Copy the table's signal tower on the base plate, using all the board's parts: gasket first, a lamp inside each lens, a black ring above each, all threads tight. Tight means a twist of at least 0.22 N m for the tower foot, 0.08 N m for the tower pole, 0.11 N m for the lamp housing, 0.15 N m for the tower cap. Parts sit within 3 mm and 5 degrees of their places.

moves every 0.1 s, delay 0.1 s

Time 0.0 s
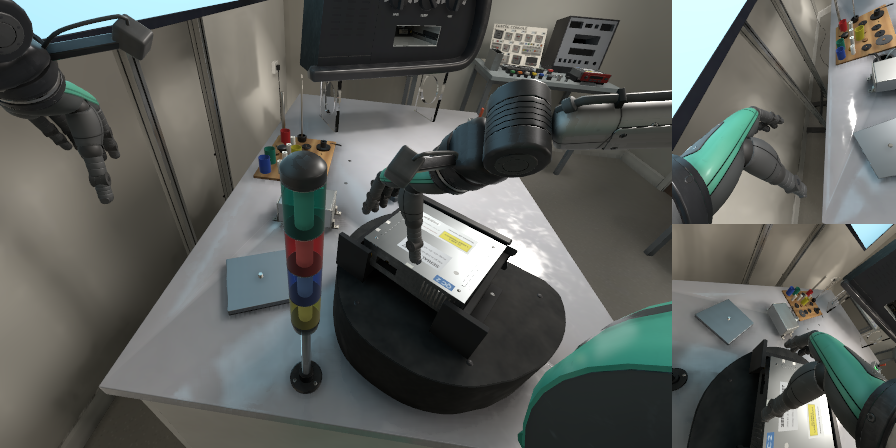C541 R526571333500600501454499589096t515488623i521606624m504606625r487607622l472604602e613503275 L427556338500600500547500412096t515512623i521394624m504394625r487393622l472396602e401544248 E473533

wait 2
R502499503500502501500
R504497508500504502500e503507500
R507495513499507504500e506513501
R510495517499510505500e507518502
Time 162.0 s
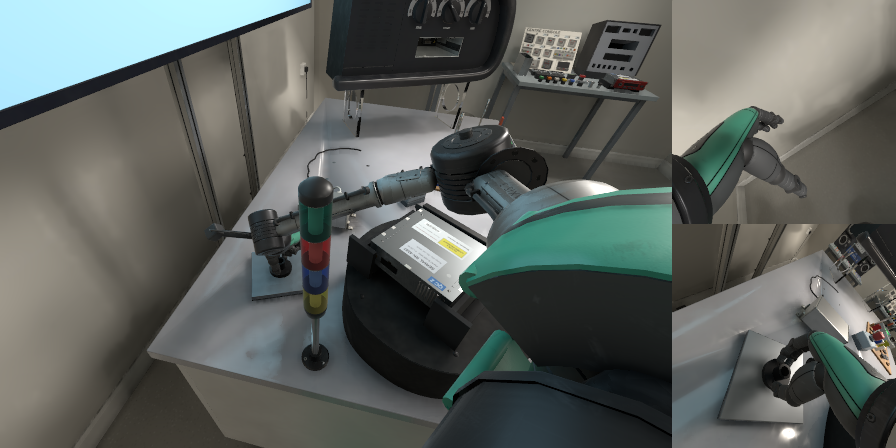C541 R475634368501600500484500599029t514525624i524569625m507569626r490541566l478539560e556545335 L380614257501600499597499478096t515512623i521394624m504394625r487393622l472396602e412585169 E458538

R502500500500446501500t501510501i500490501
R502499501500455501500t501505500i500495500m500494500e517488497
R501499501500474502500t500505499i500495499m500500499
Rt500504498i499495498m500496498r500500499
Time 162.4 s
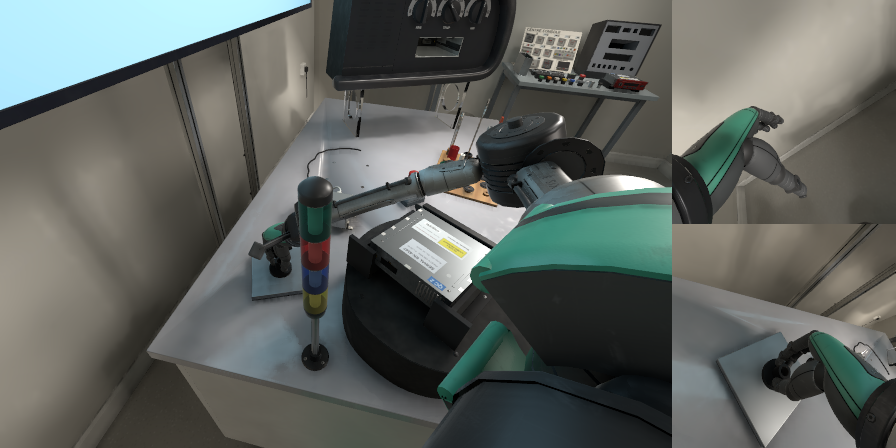C541 R475634368501600501429501570018t515531625i524563626m507565626r490541566l478539560e563542334 L380614257501600499597499478096t515512623i521394624m504394625r487393622l472396602e412585168 E458538

R499499500499499501500t500510497i499493498m499494498r500500497l501500497
Rt501514495i498491497m499492497
R500499500500500500500t501514496r500500497
R500499500500506500500r500500497l501500497
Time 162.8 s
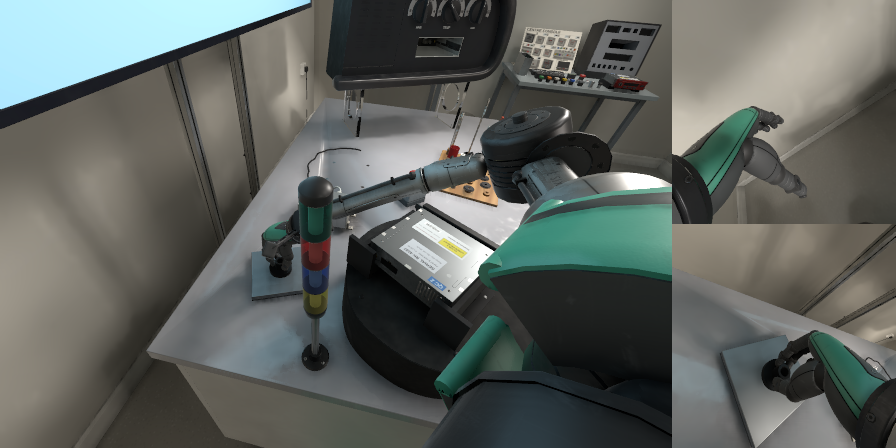C541 R475634368500600500423500564015t515532624i524562625m506563625r490540563l479539557e564541334 L380614257501600499597499478096t515512623i521394624m504394625r487393622l472396602e412585168 E458538

R499499499500526499500t501512497m500494498e497513499
R499499499500546499500t500509498i499494499m501496499r500500497l500500498
R499499500501557500500t502510497r500500497l500500498
R498499500501560500500t503511497i499493498m500493498l500500498e460513506
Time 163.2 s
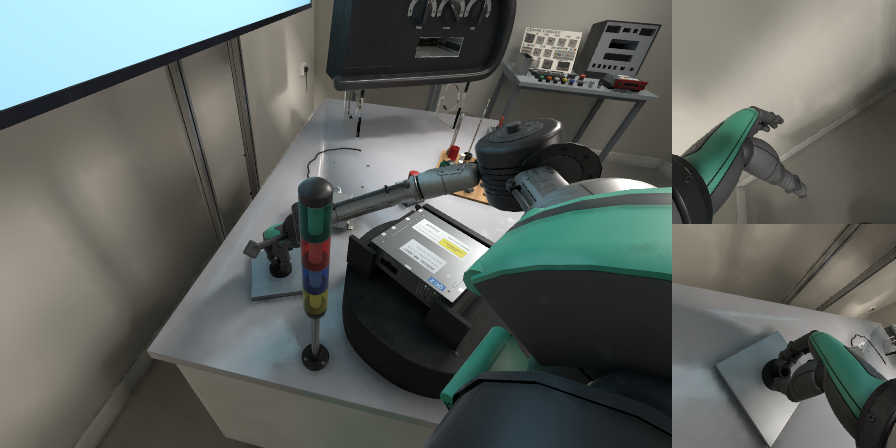C541 R475634368500600499456501590016t513532624i524561626m506564626r491540560l479539554e559547334 L380614257501600499597499478096t515512623i521394624m504394625r487393622l472396602e412585168 E458538

R498500500501561499500t503513496m499492497r499501497l500501498
R498499501501561499500t504513496
R498499500500560499500t504514496l500501499e449516497
R498499500500560499500r500501499l500501499e448512494
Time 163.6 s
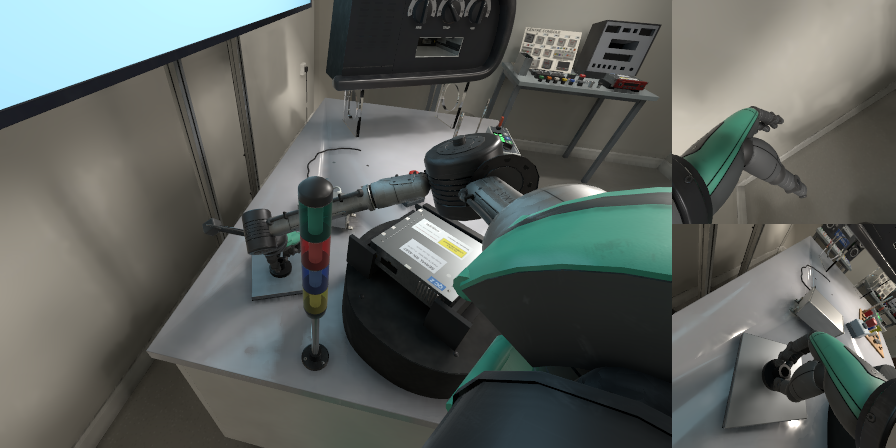C541 R475634368500600500538500592015t513532624i524561626m506564626r490541557l479540552e541553335 L381614257501600499597499478096t515512623i521394624m504394625r487393622l472396602e412585168 E458538

R498499501500560499500
R498499501500555499500t503510497i499495498m500495498
R498499500500535499500t501503499i500499499m500498499
Rt500499500i500501500m500500499r500499500l500499501
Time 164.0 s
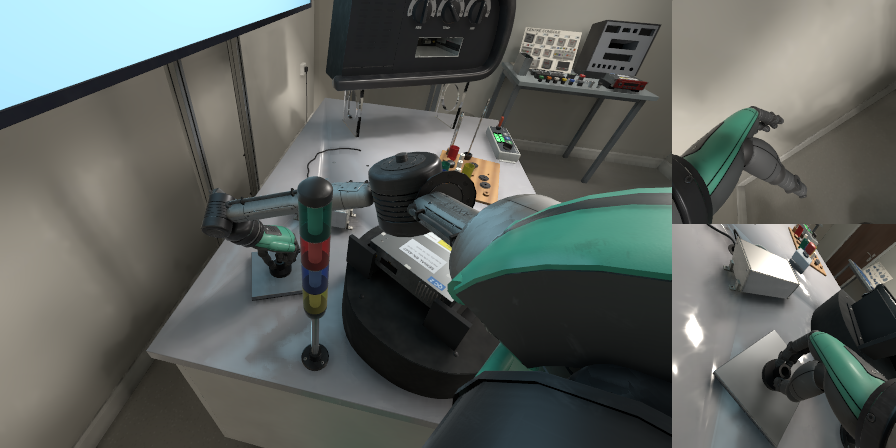C541 R474634368500600500592500539016t513532624i524561626m506565626r490542556l478541551e525558331 L380614257501600499597499478096t515512623i521394624m504394625r487393622l472396602e412585169 E458538

R499499499500503500500t500498500i500501500m500500499
Rt501497500i500501500m500501500
Rt501497500i500502500m500501500
Rt501494501i499506500m500504500r500500502l501500501
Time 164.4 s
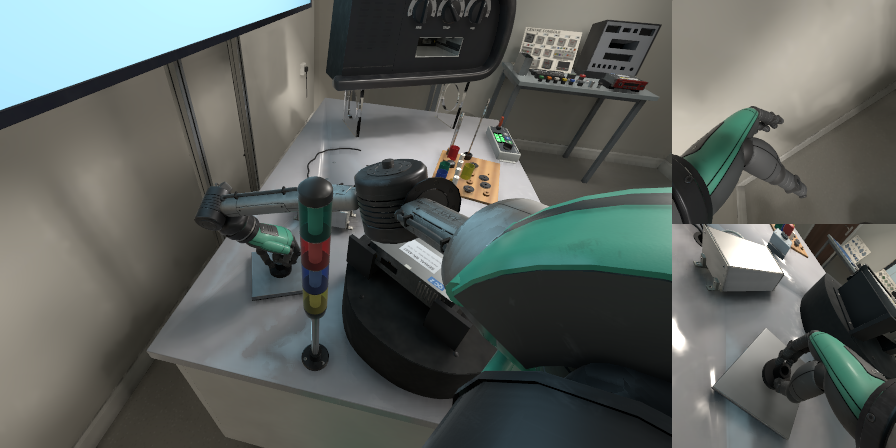C541 R474634368500600500594500534021t513530624i525564626m506567626r490541557l478540552e524558330 L380614257501600499597499478096t515512623i521394624m504394625r487393622l472396602e412585168 E458538

Ri499506499r500501504
Rt501497500r500499504l501499505
Ri500501500m500499500r500499503
Ri500499501r500500502
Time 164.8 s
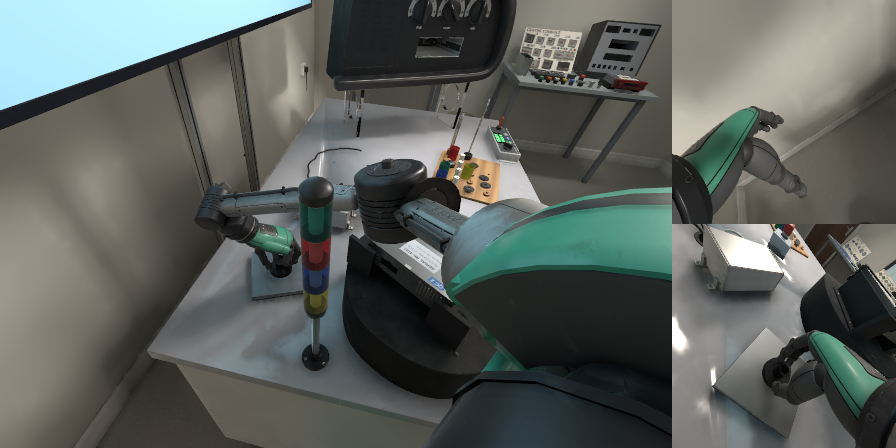C541 R474634368500600500594500534030t514525624i524570625m506571626r490540561l479539555e524558331 L380614257501600499597499478096t515512623i521394624m504394625r487393622l472396602e412585169 E458538

Ri500499500r500500502l500500502
Ri500499500r500500502l500500502
Rr500500502
Rr500500502l500500502
R500500500500494500500r500500502e503495502
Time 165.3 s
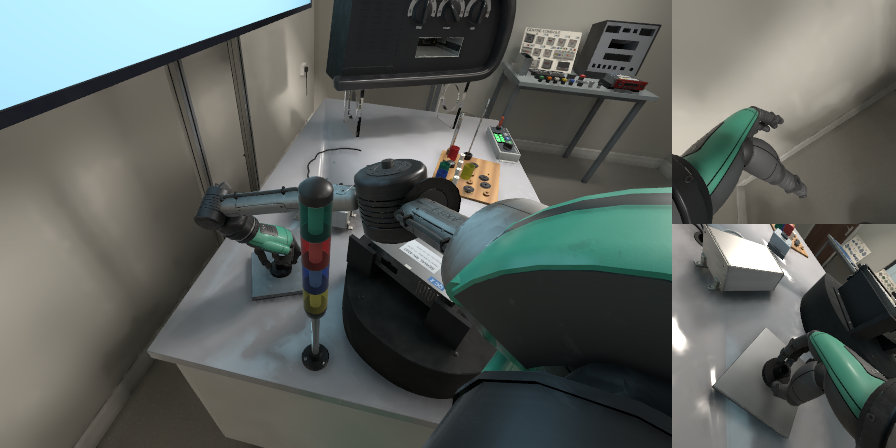C541 R474634368500600500594500534029t514525624i524569626m506569626r490540564l479539559e524558331 L380614257501600499597499478096t515512623i521394624m504394625r487393622l472396602e412585169 E458538

R500500500500475500500
R501499499500454500500
R502499499500443500500
R502499498500441501500e547482510
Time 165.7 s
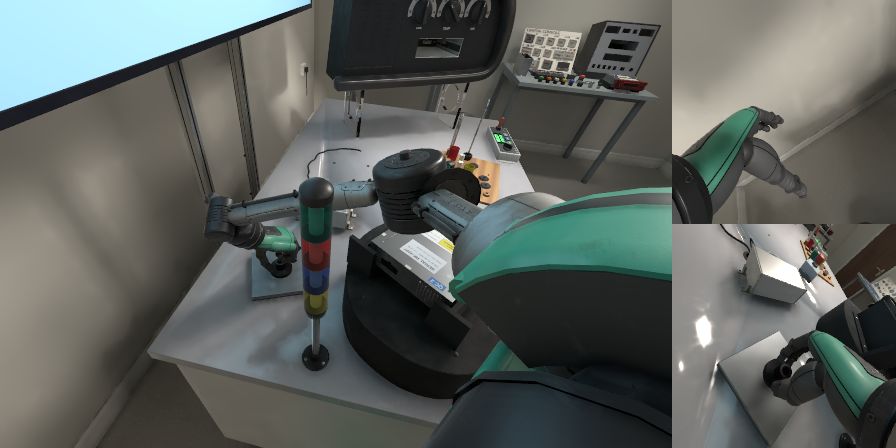C541 R474634368501600500571500570029t514525624i524569626m506570626r490540566l478539560e530556333 L380614257501600499597499478096t515512623i521394624m504394625r487393622l472396602e413585169 E458538

R502500498499442501500
R502500499499442500500
R502500500500441500500e547485498
R502500499500442501500t501503500i500496500m501496499
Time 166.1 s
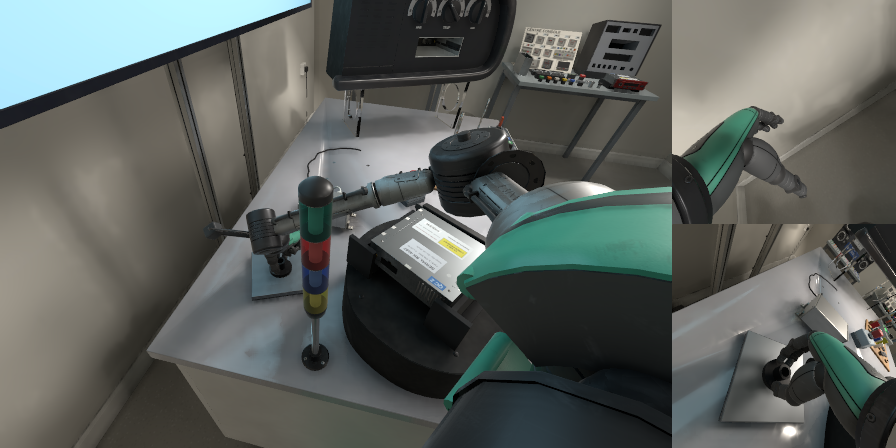C541 R475634368502600500487500599029t514525624i524569626m506569626r490540566l478539560e554548335 L381614257501600499597499478096t515512623i521394624m504394625r487393622l472396602e412585168 E458538

R502499500499444502500t501508500i500491500m501490499
R502499501499448501500t501503500i500498500m500498500e526487495
R501499501500465501500t501513496i499494498m499494497r500500499l500500498
R500499501500485502500t502525490i498488495m499488494r500500497l501500497
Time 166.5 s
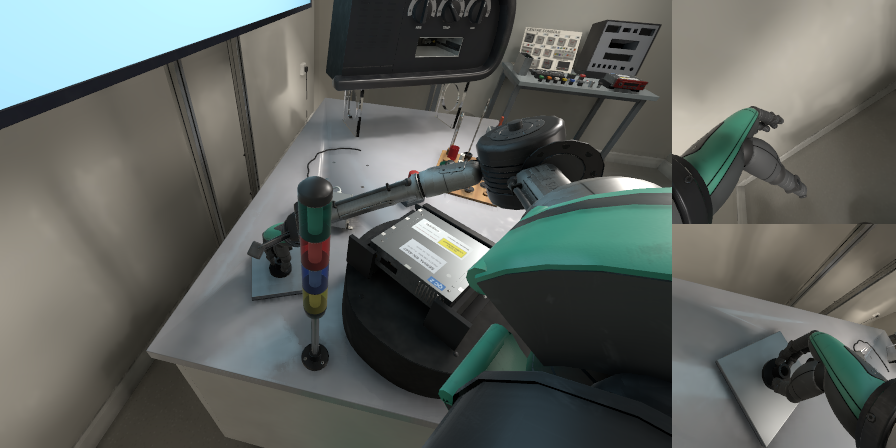C541 R475634367501600501427501568018t516532624i524564625m506565625r490540565l478539559e564543334 L380614257501600499597499478096t515512623i521394624m504394625r487393622l472396602e412585168 E458538

Rt504535482i497482492m499482491
Rt504533484i497483493r500500497l501501497
R499498501i497483494r500500497
R499498501500503500500t503525490i498487496m501486495r500500497l500500498
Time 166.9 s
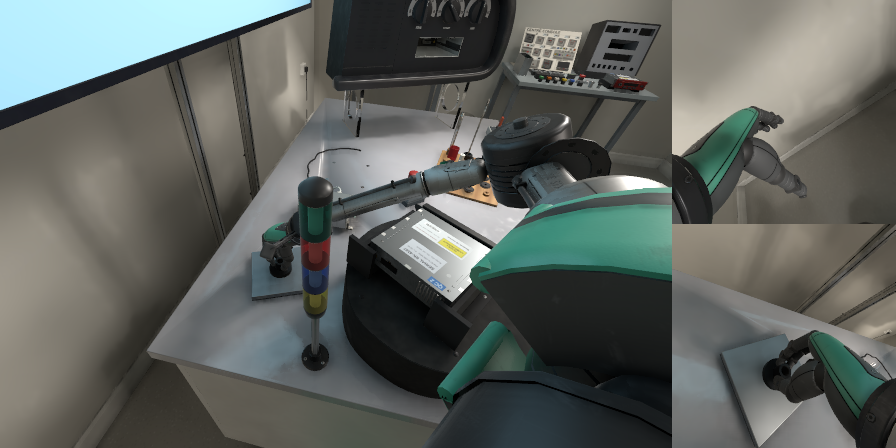C541 R475635367500600500425500566014t516534623i523562624m505563624r490540561l479540556e565543334 L380614257501600499597499478096t515512623i521394624m504394625r487393622l472396602e412585169 E458538

R499499500500519499500t503529487i498484495m501484494r500500497l500500498
R498499500500539499500t504534483i498482493m500482492l500500498e485508503
R498499500501553500500m499481491r500501497l500501498
R498499500501557500500l500501498
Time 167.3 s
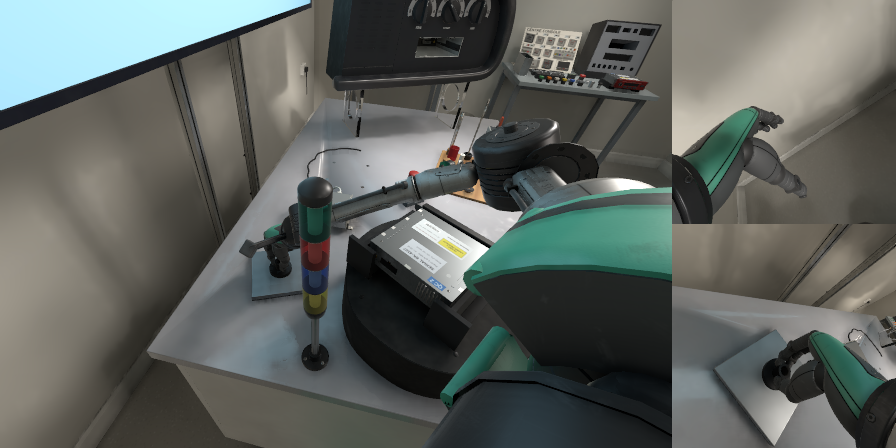C541 R475635368500600500461500592013t514534623i525561625m506564625r490540558l479540553e559546335 L380614257501600499597499478096t515512623i521394624m504394625r487393622l472396602e412585169 E458538

R498499501501558500500e456513505
R498499501500559499500t506535482r499501499l500501499
R498499501500559499500
R498499501500558499500e452516494
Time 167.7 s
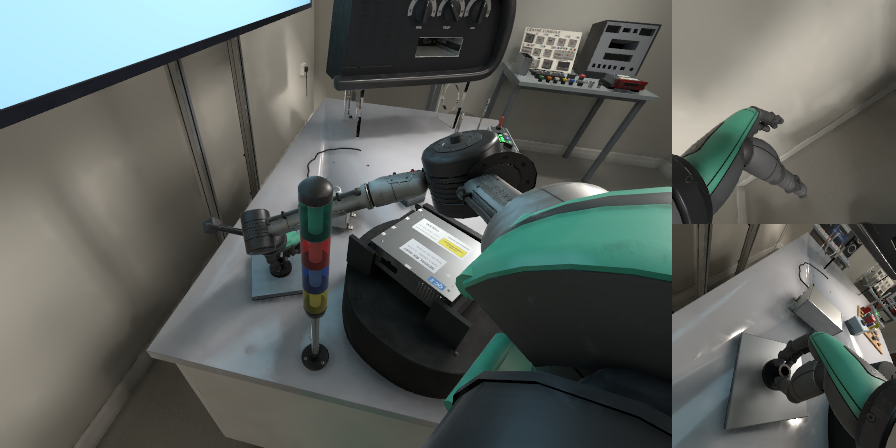C541 R475634368500600500540501592013t513534623i525560624m507564625r490541557l478541551e542552335 L381614257501600499597499478096t515512623i521394624m504394625r487393622l472396602e412585169 E458538

R498499501501550499500t508535482m499481490r500502499
R498499501500541499500
R498499501500535500500
R499499501500532500500t508530486i496487495m497482492
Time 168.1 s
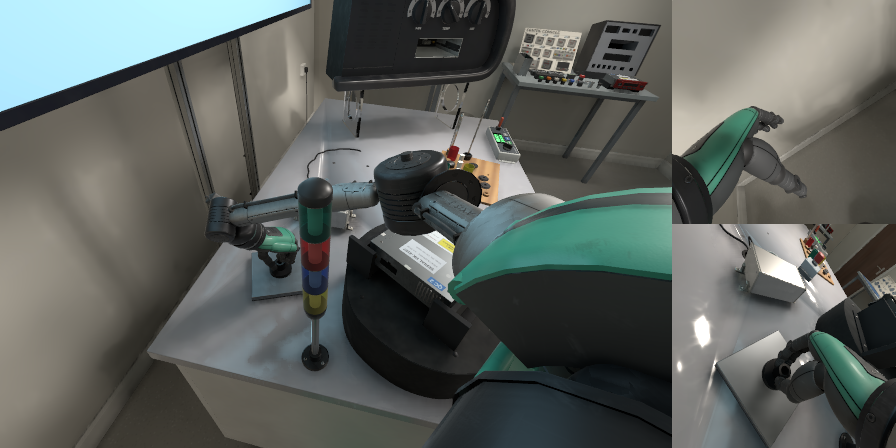C541 R474635368500600500585500552013t512534623i525560624m509565625r490543556l478542551e528557332 L380614257501600499597499478096t515512623i521394624m504394625r487393622l472396602e412585169 E458538

R499499500500522499500t504513496i498494498m498492497
R499499500500510499500t501500500i500501500m500499500
Rt501499500m501501500
Rt501498500i500501500m501501500
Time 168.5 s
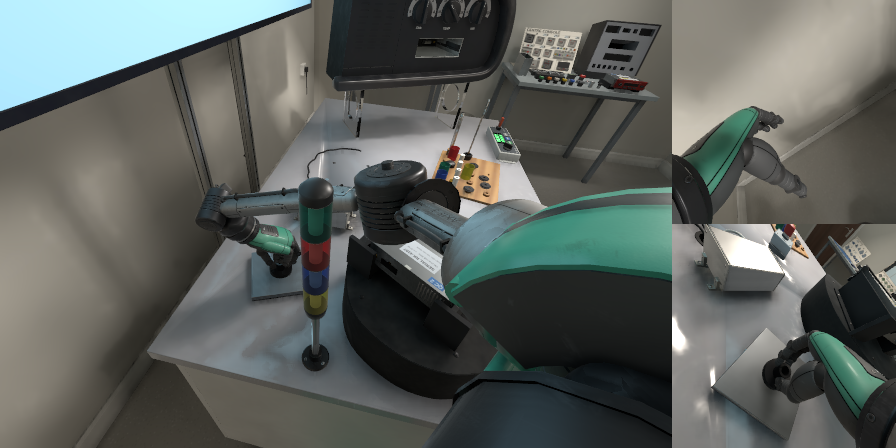C541 R474635368501600500594499534017t512532623i525562625m508567626r490543556l478542551e524559330 L380614257501600499597499478096t515512623i521394624m504394625r487393622l472396602e412585168 E458538

Rt501498500i500501500m501501500
Rt501495500i500504500m500503499r500499501
Rt501494501i499506500m499504499r500498503l500498504
Rt501495501i498506500r500497504l500499503
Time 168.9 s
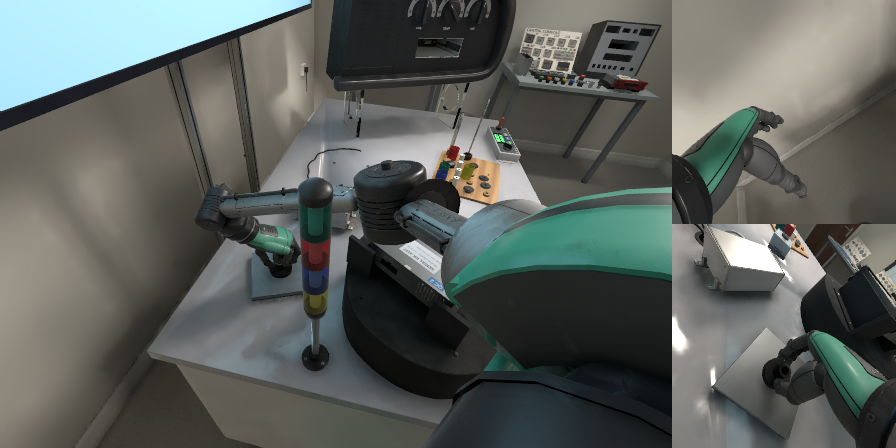C541 R474635368501600500594500534026t513528623i525567625m508570625r490542557l478541552e524559330 L380614257501600499597499478096t515512623i521394624m504394625r487393622l472396602e412585168 E458538

Rt501497501i499502500m499500500r500499506l501499506
Rm499498500l501499504
Rt501499500r500500503l501499504
Rt501500500r500500502l500500502
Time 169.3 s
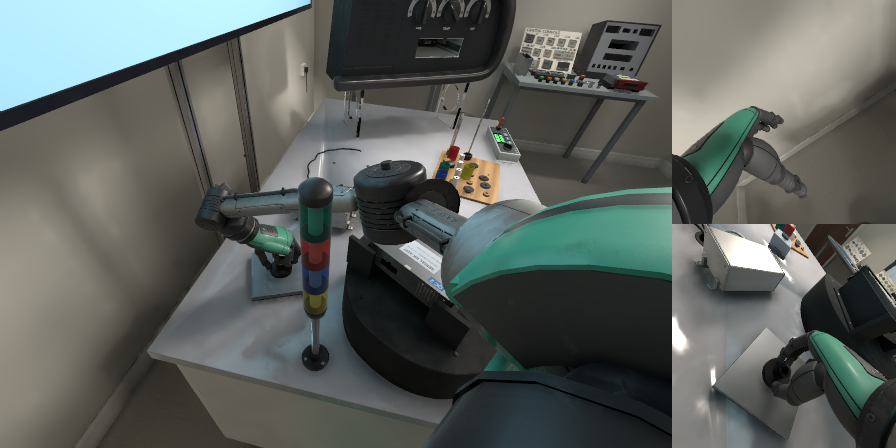C541 R474635368501600500594500534029t514525624i524569625m507570625r490540563l479539559e524559330 L380614257501600499597499478096t515512623i521394624m504394625r487393622l472396602e412585169 E458538

Rr500500502
Rr500500502l500500501
R500499500500499500500
R500499500500485501500e511493506
R500499499500468501500t500501500m500499500
R501500498500456500500t500507500i499494500m500494500
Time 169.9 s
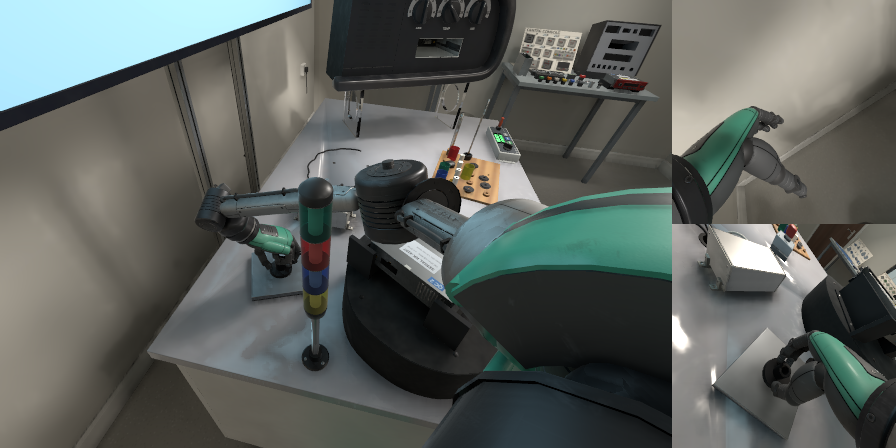C541 R474634368500600500589500547029t515525624i524569625m507569625r490540566l478539560e528556332 L381614257501600499597499478096t515512623i521394624m504394625r487393622l472396602e413585168 E458538

R501500498500454500500t500511500i499489500m500489500
R501500498500468500500t500508500i500492500m499500500
R500500498500486500500t501505498i500500499m500499498l500500499
Rt501520491i498494496m500492495r500500497l501500497
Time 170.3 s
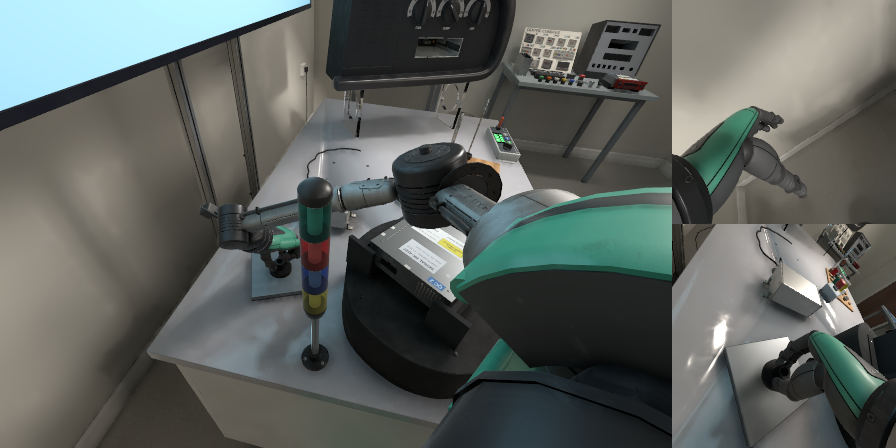C541 R474634368500600500554500584018t516532625i524563626m506566626r490540566l478539560e538554335 L380614257501600499597499478096t515512623i521394624m504394625r487393622l472396602e412585169 E458538

R500500500t502523489i497489495m500487494
Rt501521491r500500497l501501497
Rt500522491i498487496m499485494r500500497l501500498
Rm499485495l500500498
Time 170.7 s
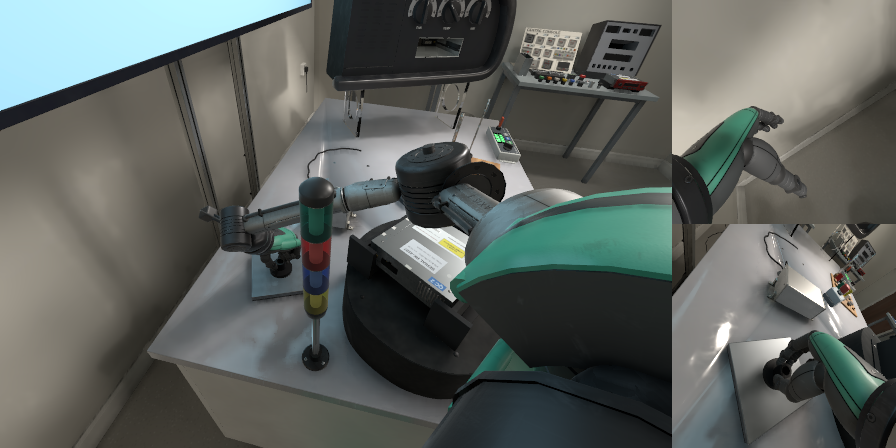C541 R474635368501600500553499585014t517535623i523563624m506566624r490540563l479540557e538554334 L381614257501600499597499478096t515512623i521394624m504394625r487393622l472396602e413585168 E458538

Rr500500497l500500498
R500499500500508500500t501526488i498487495m500484494l500500498e493498500
R500499500500518500500t500523491i499489497m500486495r500501497l500501498
R500499500500524500500i499489496l500501498
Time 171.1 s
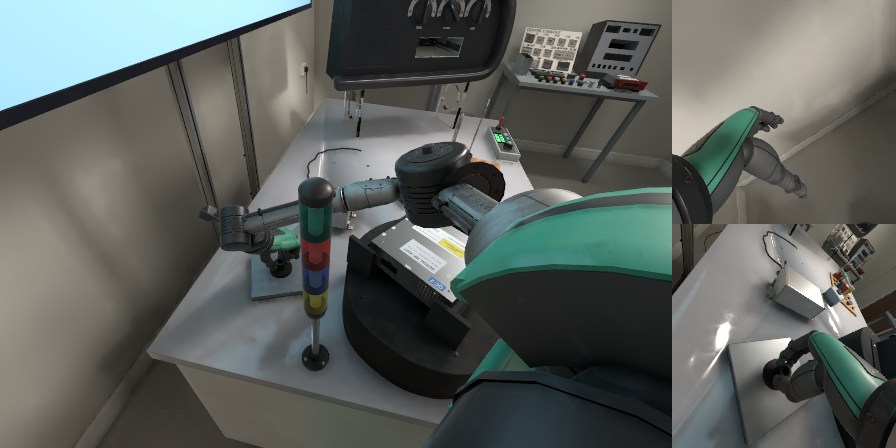C541 R474635368501600500559499581014t516534623i523562624m506565625r490540559l479540554e535554334 L380614257501600499597499478096t515512623i521394624m504394625r487393622l472396602e412585168 E458538

R500499500500526500500m500486494l500501498
R500499499500526500500t504527488i498489496m500483492r499501498
R500499499500525500500t506531485i497488495m499481491l500501499
R500499498500517500500t507534483i497486495m498479490r500501499
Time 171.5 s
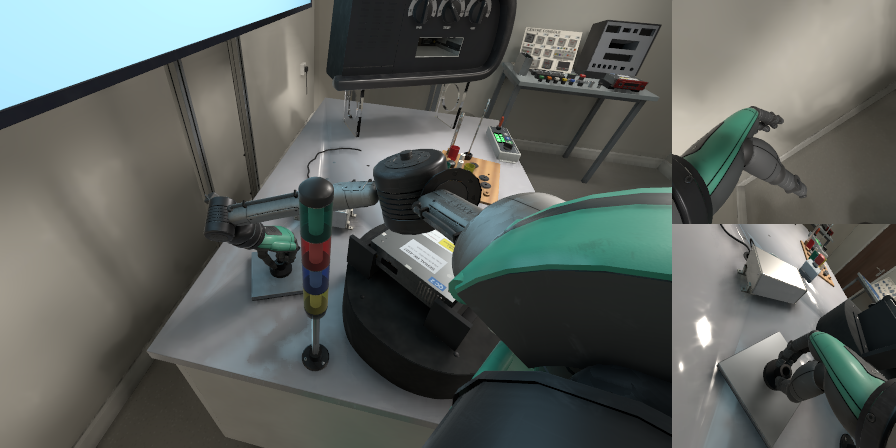C541 R474634368500600500581499559014t512534623i524560624m507566625r490541557l478541552e530556332 L381614257501600499597499478096t515512623i521394624m504394625r487393622l472396602e412585168 E458538

R500499498500508500500t508534483r500502499
Rt509535482i497485494m499476489
R501499497
hold
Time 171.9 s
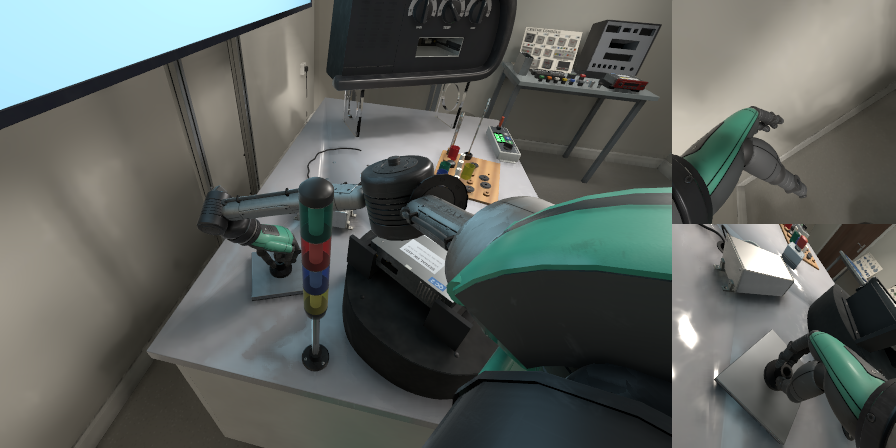C541 R474635368501600500589499546011t512535623i523559624m501564625r490543556l478542551e526558331 L381614257501600499597499478096t515512623i521394624m504394625r487393622l472396602e413585168 E458538

Rt509535482i497483493m506480490
R501499497499501500500
R500499498499506500500
R499499499500512500500t506533484i497485493m498479490
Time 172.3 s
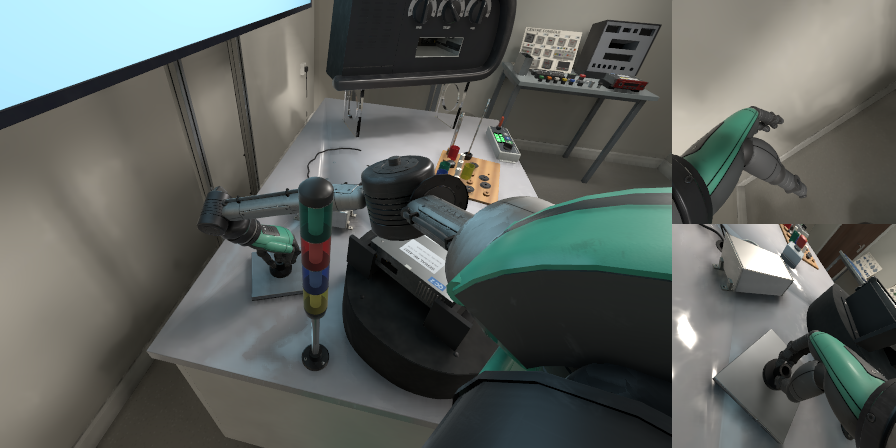C541 R474634369501600500590499545013t513534623i524560625m510565625r490543556l478542551e526558331 L380614257501600499597499478096t515512623i521394624m504394625r487393622l472396602e412585168 E458538

R500499498500511500500t508536481i497484493m495477489
hold
R500499497t511536481i497486494m495476488
hold
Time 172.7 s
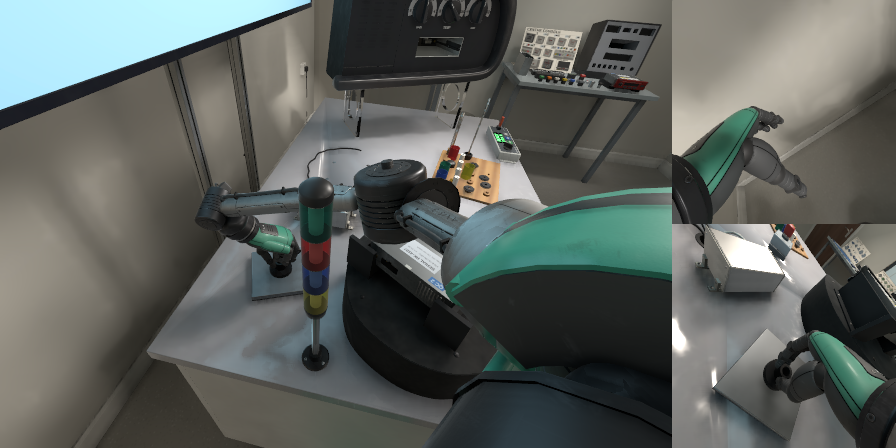C541 R474634369501600500594499534012t511535623i524558624m510566626r490543556l478542551e524559330 L381614257501600499597499478096t515512623i521394624m504394625r487393622l472396602e413585168 E458538

hold
Rt512536481
Rt510532485i497488495m495478490
Rt504514496i498495499m497491497
Rt499500500i500501500m501500500
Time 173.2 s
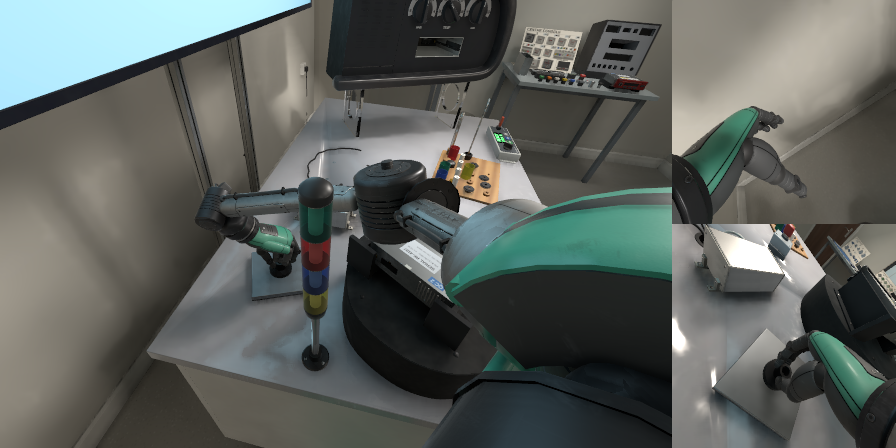C541 R474634368501600500594499534013t512534623i525558624m509566626r490543556l478542551e524559330 L380614257501600499597499478096t515512623i521394624m504394625r487393622l472396602e412585168 E458538

Rt500499500m501501500
Rt500498500i500501500m501501500
Rt501498499i499502499m501501499
Rt501495500i499504500m501503500
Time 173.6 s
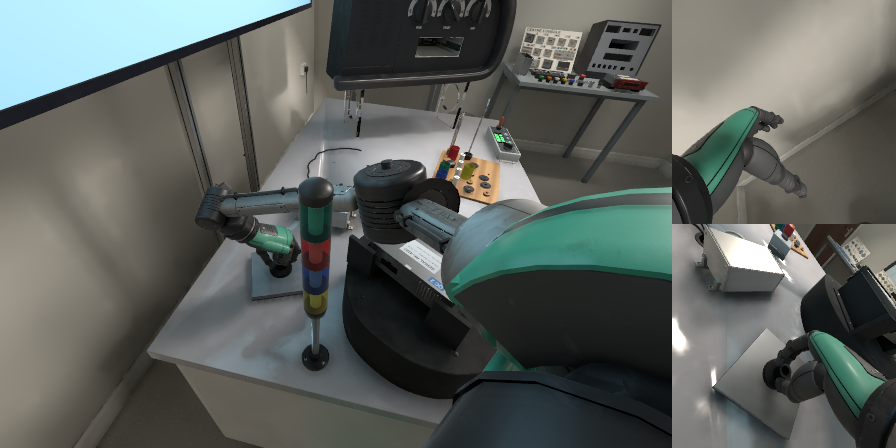C541 R474634368501600500594499534018t511532623i526562625m510569626r490543556l478542551e524559330 L380614257501600499597499478096t515512623i521394624m504394625r487393622l472396602e412585168 E458538

Rt502493500i499507500m499504499r500499502l500499501
Rt502494501i499507501m497502500r500498506l501498505
Rt502497501i498506501m496499500r500498504l500499504
Rt502499501i499501501m497497500r500498506l501498504
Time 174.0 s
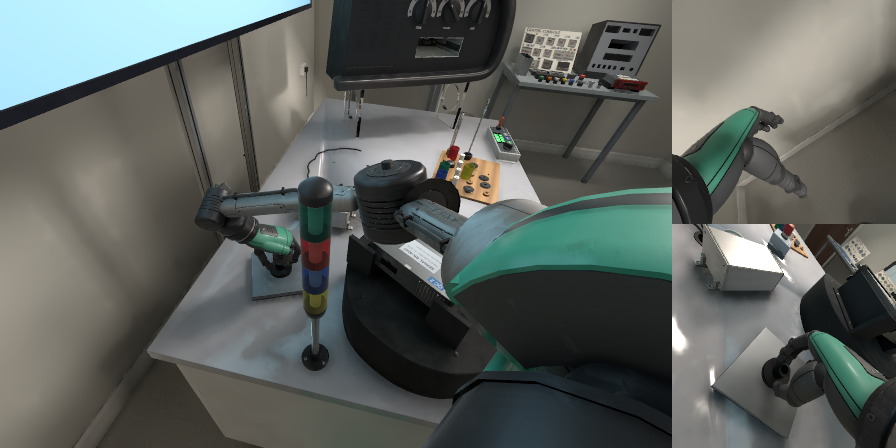C541 R474634368501600500594499534031t513525624i524570625m508572626r490541560l478540555e524559330 L380614257501600499597499478096t515512623i521394624m504394625r487393622l472396602e412585169 E458538

Rr500499505l501499504
Ri500498500l501499504
Rr500500502l500500502
Rr500500501l500500501
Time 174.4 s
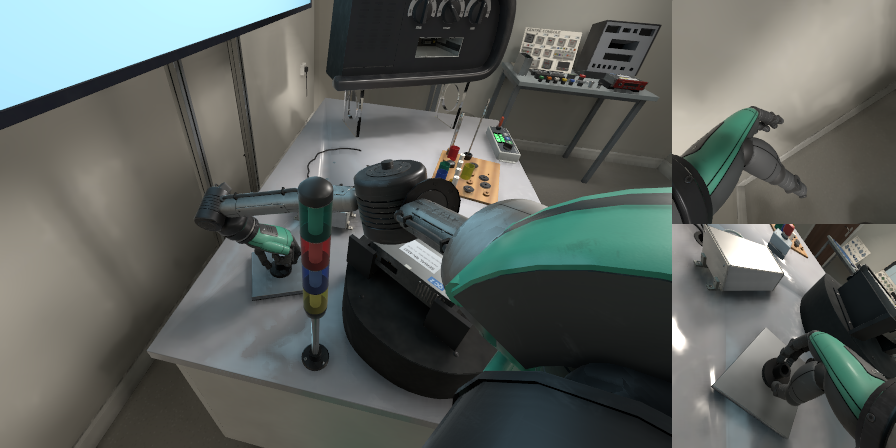C541 R474634368501600500594499534029t515525624i524569626m506569625r490540565l479539559e524559330 L380614257501600499597499478096t515512623i521394624m504394625r487393622l472396602e412585169 E458538

R500500500500499500500r500500501
R500500500500485501500e511493505
R500500500500467501500t500501500i500498500m500498500
R501499499500456500500t500507500i500492500m500499500
R502500498500455500500t500512500i500488500
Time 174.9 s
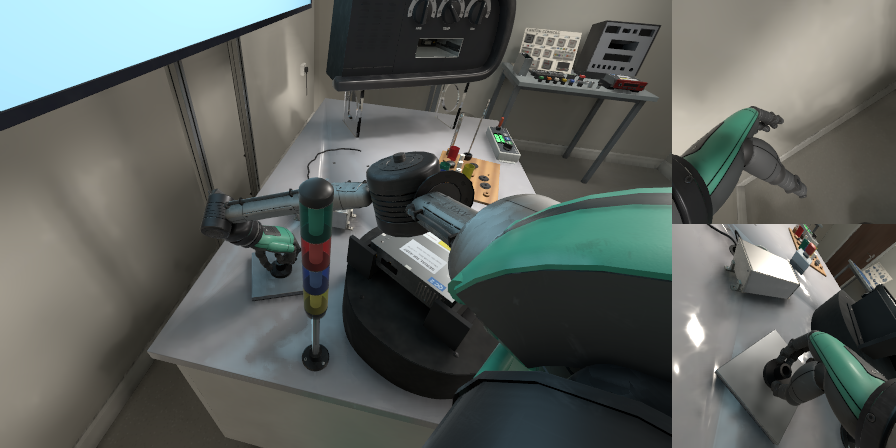C541 R474635368500600500575500566025t515527624i524566626m506568625r490540566l479539559e532556333 L380614257501600499597499478096t515512623i521394624m504394625r487393622l472396602e412585169 E458538

R501499498500468500500t501508498i499496498m500495498r500500499
R501500499500485500500t502518493i498492496m500487496r500500497l500501498
R500500499t503531485i497484493m499482493l501500497
Rt503533483i497482492m499482492r500500497l501501497
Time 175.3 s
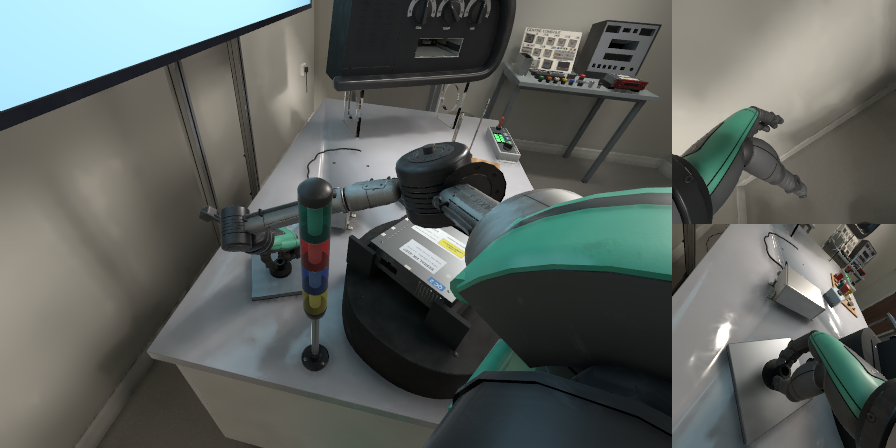C541 R474635368501600500552499585015t516534623i524562625m506565625r490540564l479539558e538554334 L380614257501600499597499478096t515512623i521394624m504394625r487393622l472396602e412585168 E458538

Rt501525489i498487495m499486494r500500497l501501497
Rt501522491i498488496m500488495r500500497
Rr500500497l500500498
R500499500500501500500r500500497l500500498e498497501
